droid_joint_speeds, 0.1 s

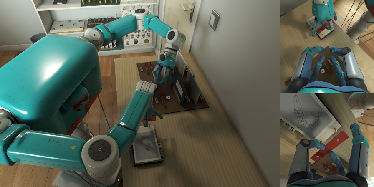R joints 92 13 -75 84 90 -85 -29, 387 79 853, -4 5 -100, -47 88 7, 17, tips 0 -16 111, 76 0 121, 0 14 111, -83 0 119. L joints 63 80 -51 108 129 -73 71, 411 242 961, -13 -65 -75, -81 -37 46, 23, tips 0 18 123, 18 0 123, 0 -18 123, -18 0 123. Torso joints 361. Base. Camera 526 -369 1549, -22 64 -74, 94 33 0

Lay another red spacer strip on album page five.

[0.00, -0.21, -0.11, -0.17, -0.08, -0.02, -0.01, 0.98, 0.000, 0.000, 0.000, 0.000, 0.000, 0.000, 0.000, 0.000, 0.000, 0.000, 0.000, 0.000, -0.18, 0.47, 0.12, -0.09, -0.10, -0.61, -1.03, 0.82, 0.000, 0.000, 0.000, 0.000, 0.000, 0.000, 0.000, 0.000, 0.000, 0.000, 0.000, 0.000, 0.000, 0.000, 0.000, 0.00]
